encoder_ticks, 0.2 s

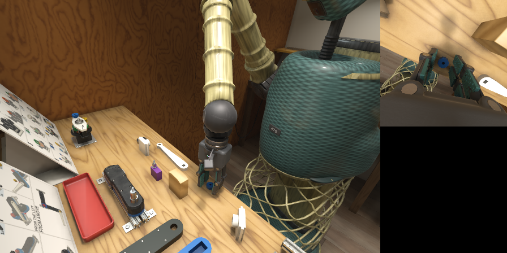R joints 143 0 44 117 -40 -41 39, 554 112 26, 1 0 -100, 51 -86 1, 39. Torso joints 454. Base. Camera 814 501 485, -37 -79 -49, -92 40 4
3671,2045,2545,3374,1594,1578,2488,39,454,0,0,2048

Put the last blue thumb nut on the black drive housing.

3670,2044,2545,3374,1595,1578,2488,0,454,0,0,2048
